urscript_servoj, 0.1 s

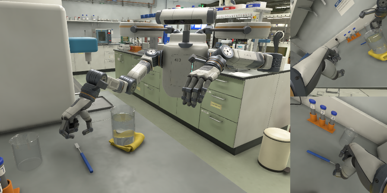R joints 62 16 -7 52 4 -76 42, 667 -299 52, 18 21 -96, 75 -66 -1, 15, tips 17 25 106, 17 67 107, 6 43 74, -10 40 65, -22 39 59. L joints 97 45 -86 101 60 -47 42, 568 63 185, 36 -18 -91, -81 42 -40, 36, tips 15 -21 124, 21 -72 125, 4 -73 125, -12 -73 122, -28 -75 110. Torso joints 553. Camera 1181 73 402, -92 -24 -32, -26 97 1
servoj([1.0843, 0.2763, -0.1260, 0.9063, 0.0692, -1.3187, 0.7254]) # right
rq_move(216) # right
set_thumb([0.017, 0.025, 0.106]) # right
set_index([0.017, 0.067, 0.107]) # right
set_middle([0.006, 0.043, 0.074]) # right
set_ring([-0.010, 0.040, 0.065]) # right
set_little([-0.022, 0.039, 0.059]) # right
servoj([1.7010, 0.7820, -1.4983, 1.7710, 1.0528, -0.8252, 0.7360]) # left
rq_move(159) # left
set_thumb([0.015, -0.021, 0.124]) # left
set_index([0.021, -0.072, 0.125]) # left
set_middle([0.004, -0.073, 0.125]) # left
set_ring([-0.012, -0.073, 0.122]) # left
set_little([-0.028, -0.075, 0.110]) # left
set_torso([0.553])

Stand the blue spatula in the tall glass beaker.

servoj([1.0692, 0.2739, -0.1279, 0.9049, 0.0635, -1.2968, 0.7310]) # right
rq_move(214) # right
set_thumb([0.017, 0.025, 0.107]) # right
set_index([0.018, 0.068, 0.108]) # right
set_ring([-0.010, 0.040, 0.066]) # right
set_little([-0.021, 0.040, 0.060]) # right
servoj([1.7009, 0.7822, -1.4982, 1.7707, 1.0536, -0.8249, 0.7353]) # left
set_middle([0.004, -0.072, 0.125]) # left
set_little([-0.028, -0.074, 0.110]) # left
